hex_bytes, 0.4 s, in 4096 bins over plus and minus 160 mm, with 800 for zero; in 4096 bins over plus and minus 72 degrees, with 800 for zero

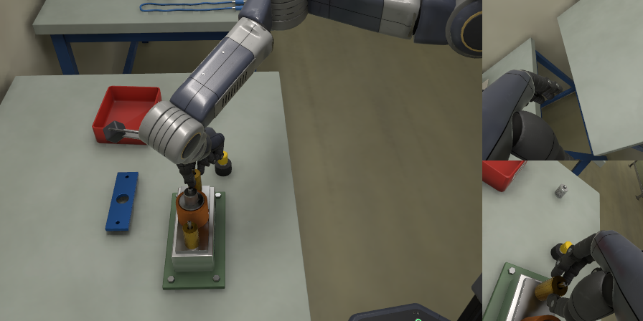R -91 642 598, 1 100 0, 17 -1 98, 17, tips 16 29 124, 24 61 126, 7 60 125, -10 40 63, -21 39 56. L 115 484 78, 0 100 0, 98 0 18, 96, tips 15 12 123, 21 -106 124, 4 -106 125, -13 -107 122, -28 -104 102. Base. Camera 760, -1 71 70, 100 1 0

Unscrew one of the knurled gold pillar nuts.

8118097FE80380B3B2FCF8018467DC7FC7D67EF7FA7DB7EB8017FF7DF7FB8047E08028047FE800800800000800800800800800800800800800800800800800800800800800800
